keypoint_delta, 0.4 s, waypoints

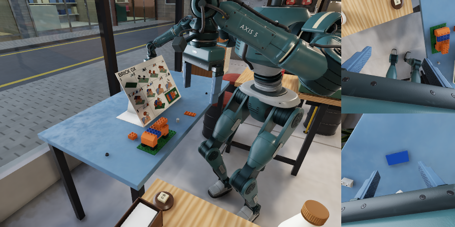R -132 492 1425, 0 100 0, 89 0 47, 84. L 80 216 499, 0 100 0, -50 0 87, 110. Base. Camera 575, 0 50 86, 100 0 0

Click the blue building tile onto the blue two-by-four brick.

R502536504 L500500500 B500500500
